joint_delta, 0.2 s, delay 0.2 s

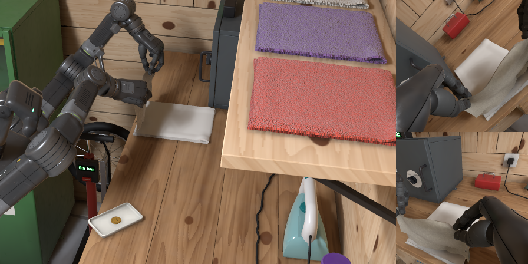R joints 152 -14 -86 72 -99 58 -71, 477 329 149, 6 66 -75, 98 8 15, 0, tips 15 39 126, 24 52 126, 7 55 127, -10 42 60, -22 41 54. L joints 149 72 -74 74 93 -108 -6, 477 509 150, 0 0 -100, -98 21 0, 0, tips 15 -38 125, 25 -49 125, 7 -54 126, -11 -43 56, -22 -42 51. Torso joints 77. Camera 805 -1278 1103, -7 83 -55, 99 12 5

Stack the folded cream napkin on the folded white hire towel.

R459497475469483467470500t500510497i498494498m500495498r500500500l500500500 L455484489477493557485501t501483494i497507498m499507497r500500500l501501501
